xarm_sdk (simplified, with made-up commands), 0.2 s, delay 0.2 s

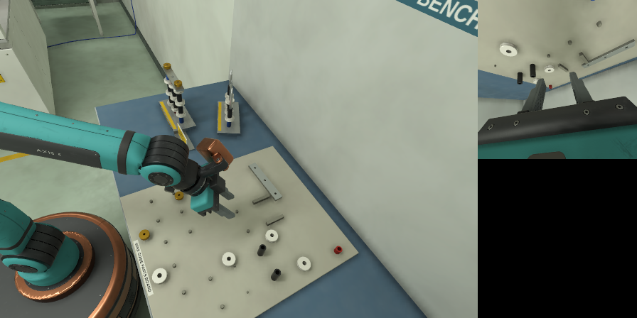R 549 -415 123, 50 -38 -78, 61 79 1, 45. Base. Camera 304 -654 701, 48 45 -75, 76 -64 10
arm.set_servo_cartesian([548.8, -414.8, 123.4, 179.4, 38.8, 142.1])
arm.set_gripper_position(346)
base.move(0.0, 0.0, 0.0)

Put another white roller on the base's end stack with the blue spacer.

arm.set_servo_cartesian([495.6, -490.9, 75.3, 180.0, 38.7, 142.1])
base.move(-0.1, -0.2, 0.0)
